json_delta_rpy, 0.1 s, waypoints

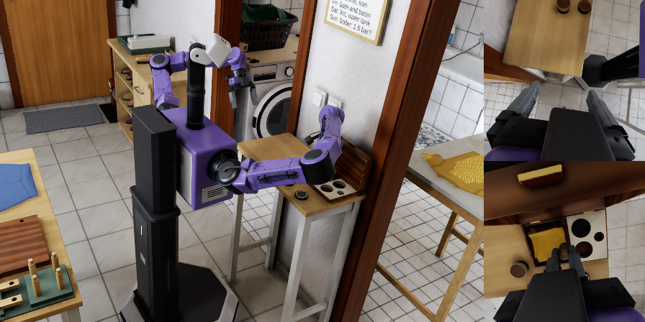R 507 -248 101, 17 0 -98, -7 -100 -1, 19. L 434 244 153, -4 -50 -86, -100 7 0, 94. Base. Camera -653 -1276 1011, 50 69 -53, 83 -55 8

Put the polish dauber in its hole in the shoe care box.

{"right": {"position": {"x": -5.8, "y": -66.9, "z": -4.8}, "rotation": {"roll": -0.2, "pitch": 0.1, "yaw": 0.0}, "grip": 0.00}, "left": {"position": {"x": 0.1, "y": -0.5, "z": -0.5}, "rotation": {"roll": 0.5, "pitch": 0.0, "yaw": -0.2}}, "base": {"forward": 0.1, "left": 0.0, "turn_left": 0.0}}
